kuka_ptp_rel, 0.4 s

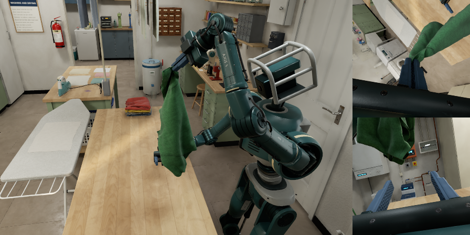R joints 24 25 -25 75 141 -72 -98, 490 -88 1060, 7 95 32, 100 -7 1, 75. L joints 125 10 -48 60 84 -105 -100, 471 25 1564, 55 -45 -70, -17 77 -62, 3. Torso joints 494. Base. Camera 622 845 1790, -17 -87 -46, -98 18 2

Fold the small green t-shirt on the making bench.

R: PTP_REL {A1 2.34, A2 0.97, A3 -0.81, A4 -1.34, A5 -0.07, A6 -3.39, A7 2.05}
L: PTP_REL {A1 0.14, A2 -0.19, A3 -0.09, A4 -0.57, A5 0.08, A6 -0.08, A7 -5.39}
L: GRIP(5.0)
